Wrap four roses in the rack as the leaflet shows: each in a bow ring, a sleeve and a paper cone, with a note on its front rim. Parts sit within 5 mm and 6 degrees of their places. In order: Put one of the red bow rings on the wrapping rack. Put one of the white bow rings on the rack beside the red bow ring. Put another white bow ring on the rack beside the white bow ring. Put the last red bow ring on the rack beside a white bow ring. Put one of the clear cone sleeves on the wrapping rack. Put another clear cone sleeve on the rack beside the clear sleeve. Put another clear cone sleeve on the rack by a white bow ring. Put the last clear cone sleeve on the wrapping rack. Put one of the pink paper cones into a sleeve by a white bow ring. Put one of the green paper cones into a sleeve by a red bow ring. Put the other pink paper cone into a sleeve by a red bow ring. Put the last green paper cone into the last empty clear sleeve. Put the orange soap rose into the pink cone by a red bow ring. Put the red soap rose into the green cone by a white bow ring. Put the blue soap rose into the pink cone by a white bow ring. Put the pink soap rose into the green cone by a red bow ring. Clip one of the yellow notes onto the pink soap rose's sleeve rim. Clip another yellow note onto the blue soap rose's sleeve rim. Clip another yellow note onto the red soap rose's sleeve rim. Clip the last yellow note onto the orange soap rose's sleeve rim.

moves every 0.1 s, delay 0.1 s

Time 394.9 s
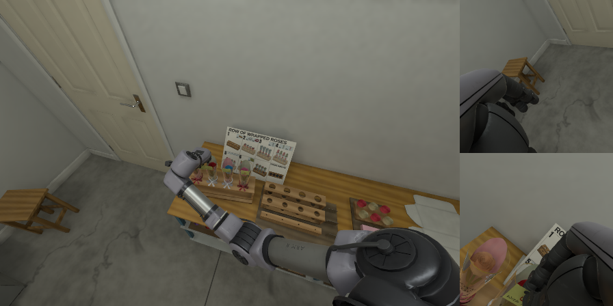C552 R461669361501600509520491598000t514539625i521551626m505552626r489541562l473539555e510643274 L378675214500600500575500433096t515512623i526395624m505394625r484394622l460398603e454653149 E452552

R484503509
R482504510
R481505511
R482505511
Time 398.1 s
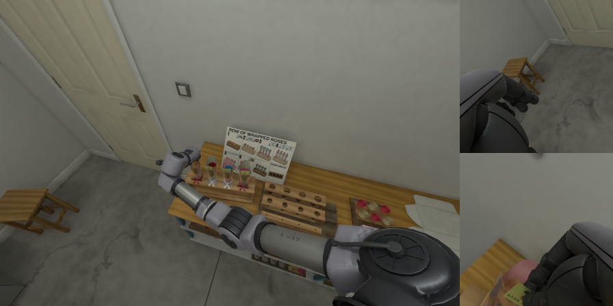C552 R451675372500599515522486597000t514539625i521551626m505552626r489541562l473539555e504631283 L379673217500600500574500433096t515512623i526395624m505394625r484394622l460398603e455651150 E452552

hold
hold
hold
hold
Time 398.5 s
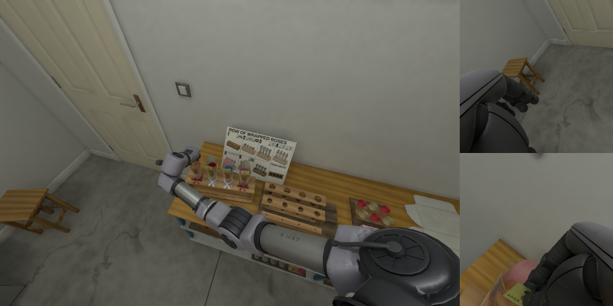C552 R451675372500599515522486597000t514539625i521551626m505552626r489541562l473539555e504631284 L379673217500600500574500433096t515512623i526395624m505394625r484394622l460398603e455651150 E452552

hold
hold
hold
hold
hold
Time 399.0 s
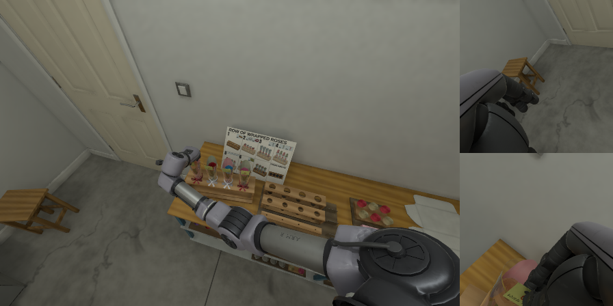C552 R451675372500599515522486597000t514539625i521551626m505552626r489541562l473539555e504631284 L379673217500600500574500433096t515512623i526395624m505394625r484394622l460398603e455651150 E452552

hold
R499499500501500499500
R499498500501499498500
R499499500501499498500
R500500501
hold
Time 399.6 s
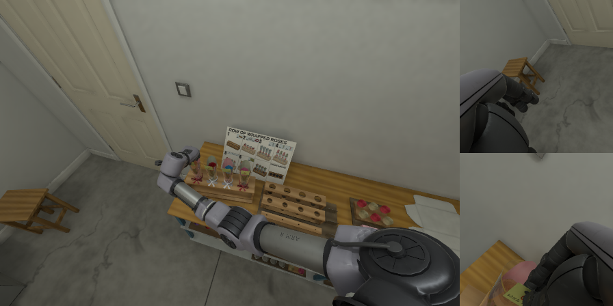C552 R451674372502599516520484597000t514539625i521551626m505552626r489541562l473539555e504631283 L379673217500600500574500433096t515512623i526395624m505394625r484394622l460398603e455651150 E452552

R501501501
R501502500
R500503500
R500503500
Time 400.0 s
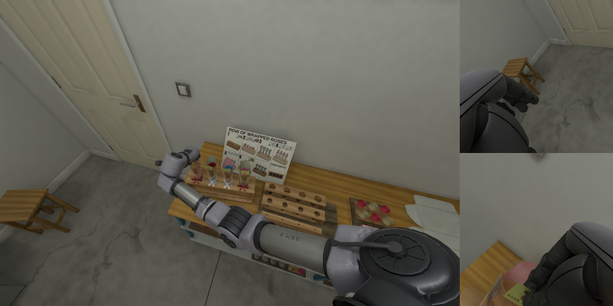C552 R451675372502599516520484597000t514539625i521551626m505552626r489541562l473539555e504631284 L379673217500600500574500433096t515512623i526395624m505394625r484394622l460398603e455651150 E452552

R500503500
R500504500
R500505500
R500504500
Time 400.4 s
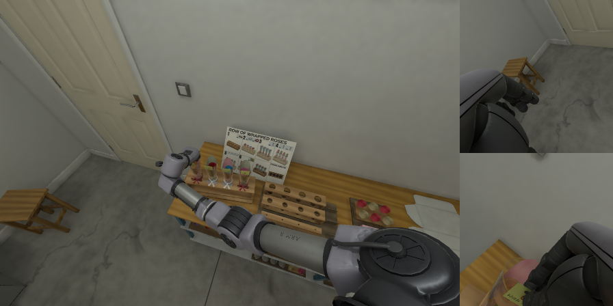C552 R451676372502599516520484597000t514539625i521551626m505552626r489541562l473539555e504631284 L379673217500600500574500433096t515512623i526395624m505394625r484394622l460398603e455651150 E452552

R500505500
R500505500
R500503501
hold
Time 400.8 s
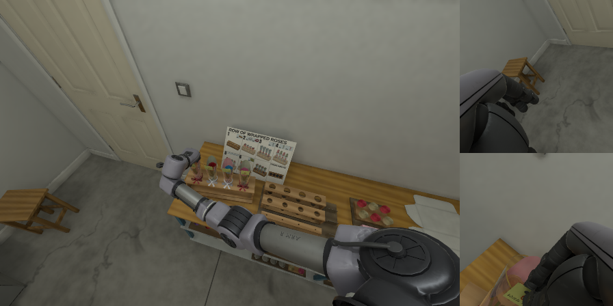C552 R451678372502599516520484597000t514539625i521551626m505552626r489541562l473539555e504630284 L379673217500600500574500433096t515512623i526395624m505394625r484394622l460398603e455651150 E452552

R500501500t502505499i500496499
hold
hold
hold
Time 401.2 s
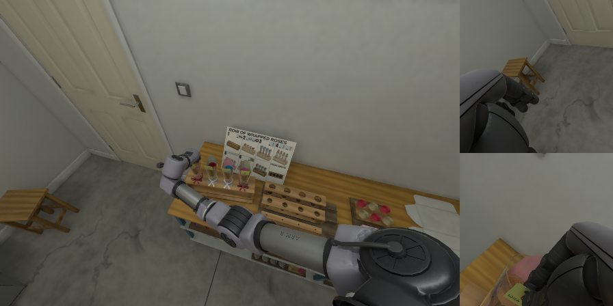C552 R451679372502599516520484597000t515539625i521551626m505552626r489541562l473539555e504630284 L379673217500600500574500433096t515512623i526395624m505394625r484394622l460398603e455651150 E452552

hold
R499501500
R500501500500499500500
R500501500
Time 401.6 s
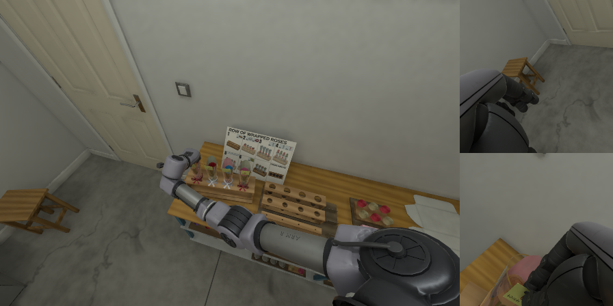C552 R451679372502599516520484597000t515538625i521551626m505552626r489541562l473539555e504630284 L379673217500600500574500433096t515512623i526395624m505394625r484394622l460398603e455651150 E452552

hold
hold
hold
hold
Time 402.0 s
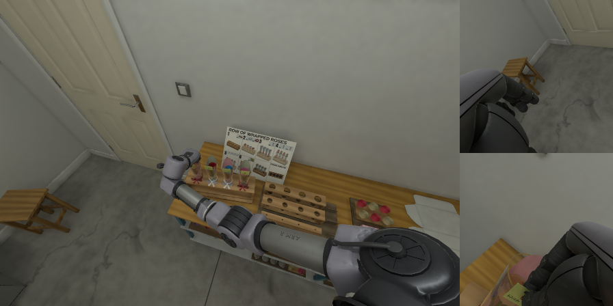C552 R451679372502599516519484597000t515538625i521551626m505552626r489541562l473539555e504631284 L379673217500600500574500433096t515512623i526395624m505394625r484394622l460398603e455651150 E452552

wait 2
Rt500504498i500498499m500499499
Rt500501500i500499500m500499500
Rt500499500i500501500m500501500
hold
Rt501500500i500504501m500501500
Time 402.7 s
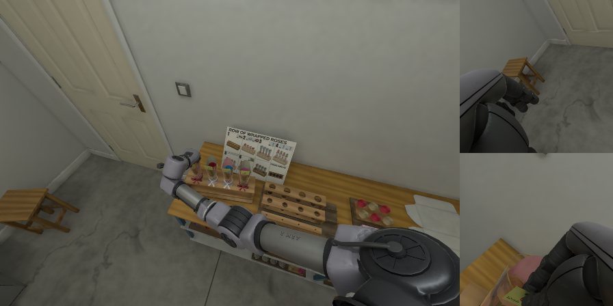C552 R451679372502599516519484597000t514536625i521550625m505552626r489541562l473539555e504631284 L379673217500600500574500433096t515512623i526395624m505394625r484394622l460398603e455651150 E452552

Rt501500500m500502500
Rt501497500i501508501m500504500
Rt500494499i501510499m500507500r500500502l500500502
Rt500492499i501510499m500509499r500499503l500499503
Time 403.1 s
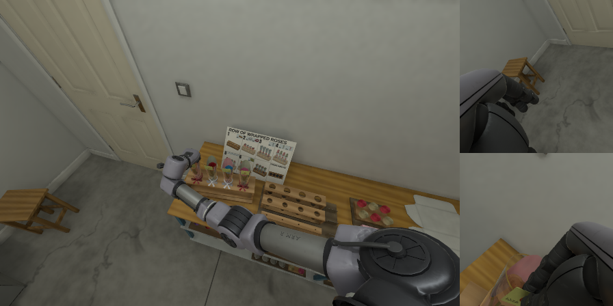C552 R451679372502599516519484597003t515535625i521551626m505555626r489541562l473539555e504631284 L379673217500600500574500433096t515512623i526395624m505394625r484394622l460398603e455651150 E452552

Ri501513500m500508499r500499503l500499503
Rt500498500i501508501
Ri500504500m500502500r500500501l500500501
Rt500501500r500500501l500500501
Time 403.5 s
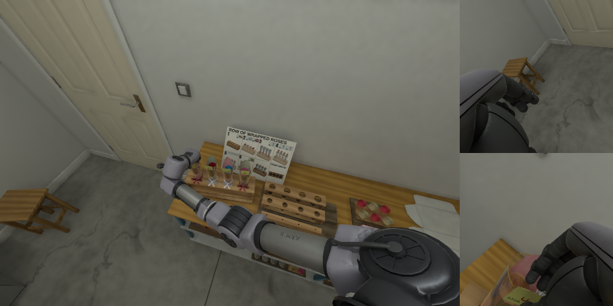C552 R451679372502599516519484597022t515528624i522565626m505565625r489540565l473538559e504631284 L379673217500600500574500433096t515512623i526395624m505394625r484394622l460398603e455651150 E452552

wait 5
Rt500503500i500498500m500498500
R500499500t500505500i500495500m500496500
Rt500505500m500495500
R500499500t500505500i500495500m500495500
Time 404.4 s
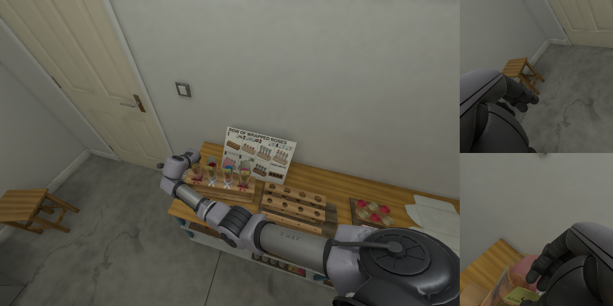C552 R451679372502599516519484597017t515531625i522563625m505563625r489540566l473538559e504631284 L379673217500600500574500433096t515512623i526395624m505394625r484394622l460398603e455651150 E452552

Rt500505500i500495500m500495500
Rt500505500i500495500m500495500
Rt500505500i499494500m500495500
Rt500505500i499494500m500495500
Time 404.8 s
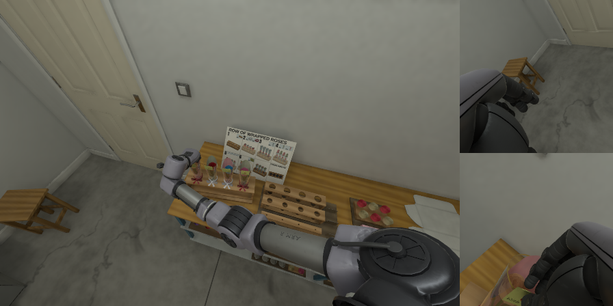C552 R451679372502599516519484597003t515538625i521556626m505556625r489540566l473538559e504631284 L379673217500600500574500433096t515512623i526395624m505394625r484394622l460398603e455651150 E452552

Ri500496500m500497500
Rt500503499i500498499m500499499r500500499l500500499
Ri500499499m500500499r500500498l500500498
hold
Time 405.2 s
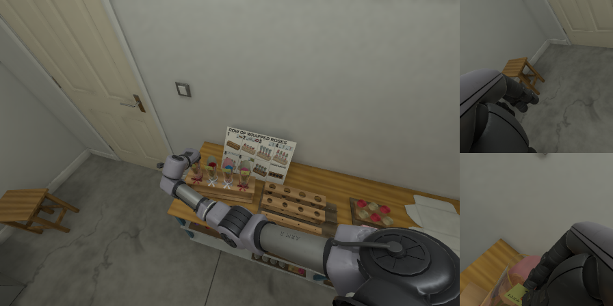C552 R451679372502599516519484597000t515539625i521553626m505553626r489540566l473538559e504631284 L379673217500600500574500433096t515512623i526395624m505394625r484394622l460398603e455651150 E452552

Rr500500498
hold
hold
hold
hold
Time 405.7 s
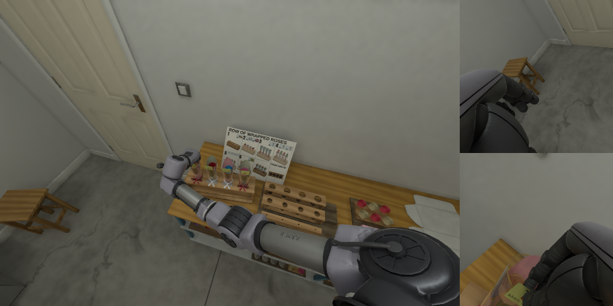C552 R451679372502599516519484597000t515540625i521554626m505554625r489540563l473538558e504631284 L379673217500600500574500433096t515512623i526395624m505394625r484394622l460398603e455651150 E452552

hold
hold
Rt500501500i500499500
Rt501500500i500499500m500499500
Rt500499500i500501500m500501500
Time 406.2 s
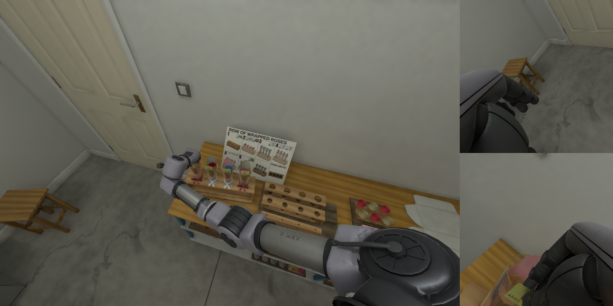C552 R451679372502599516519484597000t515539625i521554626m505554625r489540563l473538558e504631284 L379673217500600500574500433096t515512623i526395624m505394625r484394622l460398603e455651150 E452552

hold
Rt500499500i500502500m500502500
Rt500498500i500502500m500502500
Rt500495500i501505500m500505500r500500501l500500501
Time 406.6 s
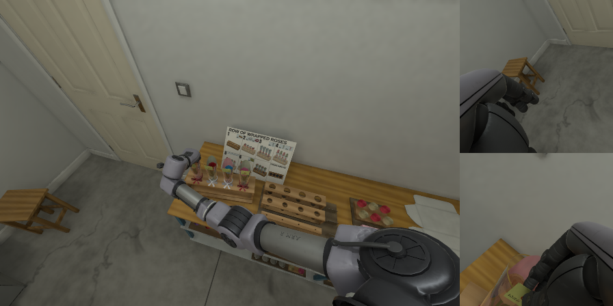C552 R451679372502599516519484597003t515538625i521556626m505556625r489540563l473538558e504631284 L379673217500600500574500433096t515512623i526395624m505394625r484394622l460398603e455651150 E452552

Rt500493500i501508500m500508500r500500502
Rt500492499i501508499m500508500r500500502l500500501
Rr500500502l500500501
Rt500497500i500502500m500502500
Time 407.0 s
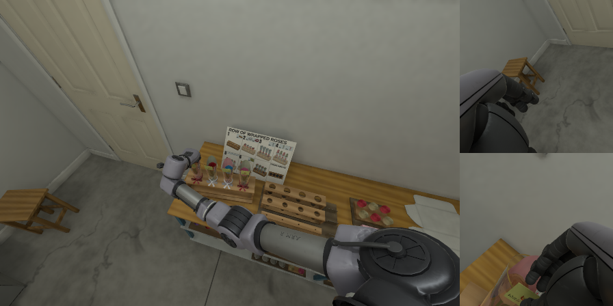C552 R451679372502599516519484597018t515531624i522563625m505564625r489540565l473538559e504631284 L379673217500600500574500433096t515512623i526395624m505394625r484394622l460398603e455651150 E452552

hold
hold
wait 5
R500495500t500497500i500503500m500503500
R500491500t500494500i501507500m500506500
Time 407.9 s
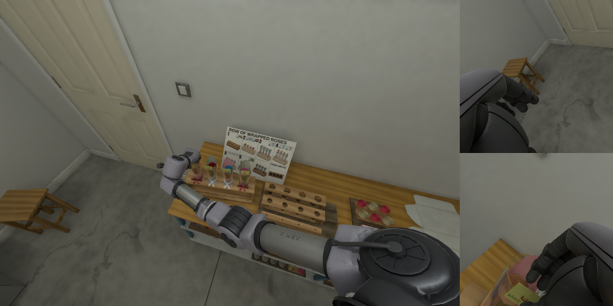C552 R451678372502599516519484597022t515528625i522565625m505565625r489540566l473538559e504631284 L379673217500600500574500433096t515512623i526395624m505394625r484394622l460398603e455651150 E452552

R499487499t500491500i501509500m500509500
R500485499t500490500i501510500m500510500
R500483499t500489500i501511500m500511500
R502483498t500489500i501511500m500511500
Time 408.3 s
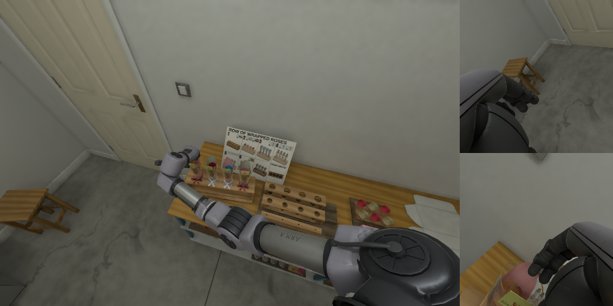C552 R451673372502599516519484597043t515518625i523576625m505576625r489540566l473538559e504631283 L379673217500600500574500433096t515512623i526395624m505394625r484394622l460398603e455651150 E452552

R509485494501498500500t500489500i501511500m500511500
R518488489501497500500t500489500i501510500m500510500
R526491484502497499500t500489500i501510500m500510500
R530491482502496500500t500489500i501510500m500510500
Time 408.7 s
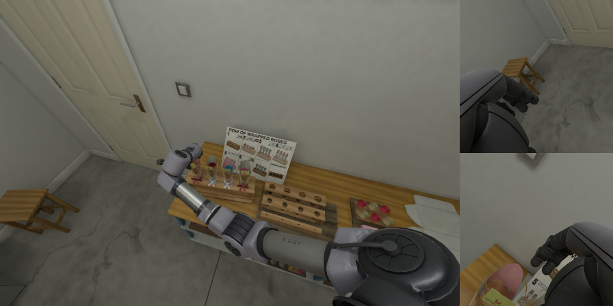C552 R457666368501598518516482597075t515502625i525592626m505592625r489540566l473538559e509638277 L379673217500600500574500433096t515512623i526395624m505394625r484394622l460398603e455651150 E452552

R533492481502495500500t500489499i501509500m500511500
R534492480503495500500t500490498i501509499m500511500
R535494480503495500500i501506499
R536497479503494499500
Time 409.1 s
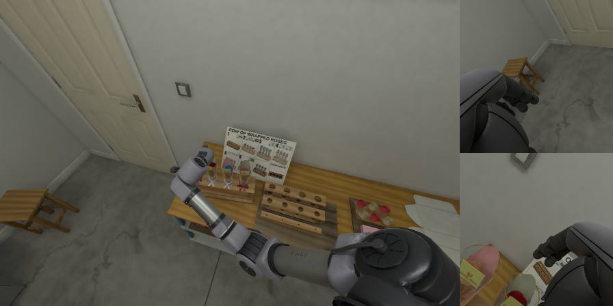C552 R472662359499597522509478597096t515489623i526605625m505605625r489540566l473538559e520648266 L379673217500600500574500433096t515512623i526395624m505394625r484394622l460398603e455651150 E452552

R537500480504494499500
R539502478504493500500
R539504478504493500500
R538504478504493500500
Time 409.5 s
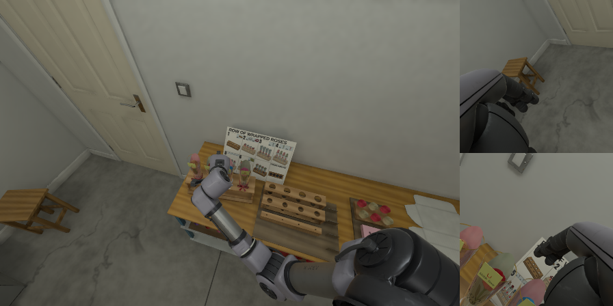C552 R486662351497596527500473596096t515488623i526605624m505606625r489540566l473538559e531654257 L379673217500600500574500433096t515512623i526395624m505394625r484394622l460398603e455651150 E452552

R538503478504493500500
R538503479504493500500
R539504479504493500500
R540504479503493500500
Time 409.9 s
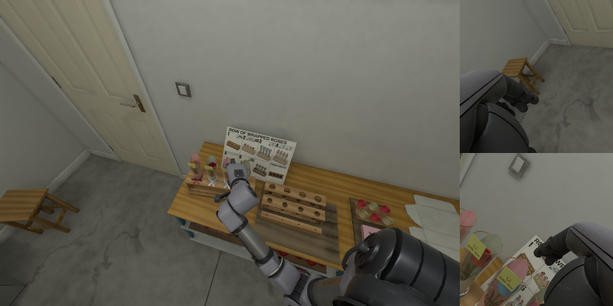C552 R502664342493594533490467594096t515488623i526605624m505606625r489540566l473538559e550657244 L379673217500600500574500433096t515512623i526395624m505394625r484394622l460398603e455651150 E452552

R540503479503493500500
R540503479504493500500
R537503480504494500500
R533503482503495500500
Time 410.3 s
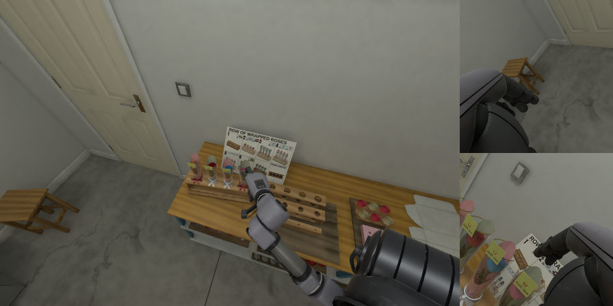C552 R519665333490592537480461590096t515488623i526605624m505606625r489540566l473538559e576654234 L379673217500600500574500433096t515512623i526395624m505394625r484394622l460398603e455651150 E452552

R527502484503495500500
R523502487502496500500
R516502491501497500500
R510501495501498500500
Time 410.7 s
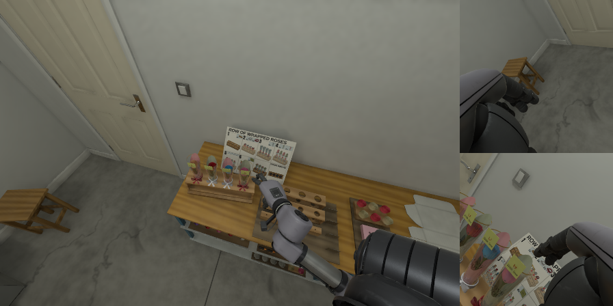C552 R527668326487591540473458587096t515488623i526605624m505606625r489540566l473538559e599646231 L378675214500600500575500433096t515512623i526395624m505394625r484394622l460398603e454653149 E452552

R505500497
hold
hold
hold
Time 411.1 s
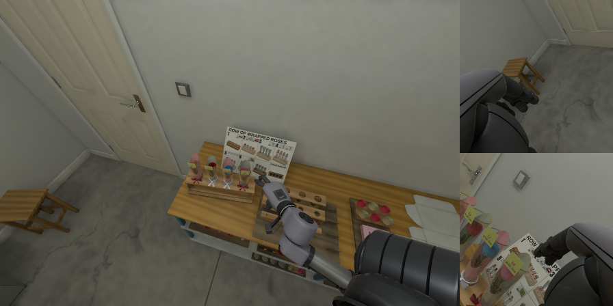C552 R532666325487591540473458586096t515488623i526605624m505606625r489540566l473538559e607640232 L379673217500600500574500433096t515512623i526395624m505394625r484394622l460398603e455651150 E452552

hold
hold
hold
hold
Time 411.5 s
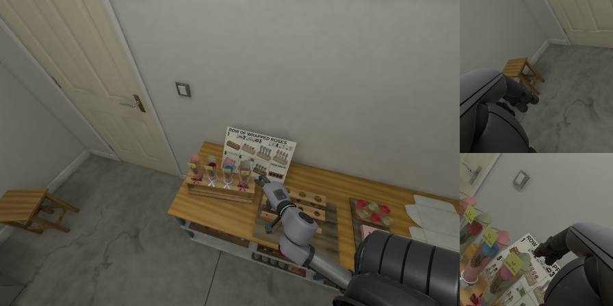C552 R532666325487591540473458586096t515488623i526605624m505606625r489540566l473538559e607640232 L379673217500600500574500433096t515512623i526395624m505394625r484394622l460398603e455651150 E452552

hold
hold
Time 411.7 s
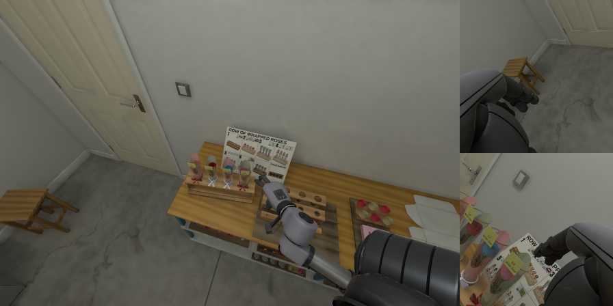C552 R532666325487591540473458586096t515488623i526605624m505606625r489540566l473538559e607640232 L379673217500600500574500433096t515512623i526395624m505394625r484394622l460398603e455651150 E452552

hold
hold
hold
hold
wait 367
done
